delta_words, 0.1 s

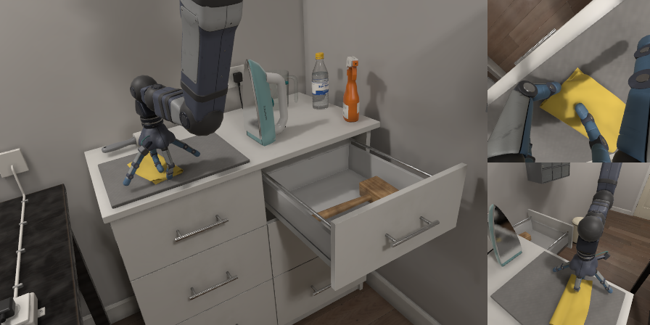R -292 492 943, 0 100 1, -60 -1 80, 39, tips 0 -28 147, 115 0 129, 0 27 146, -115 0 129. Base. Camera 1359, -5 46 89, 99 11 0

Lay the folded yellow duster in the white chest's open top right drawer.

R left 2 down 2 away 3 close 8t500506500i500500500m500496501r500500500
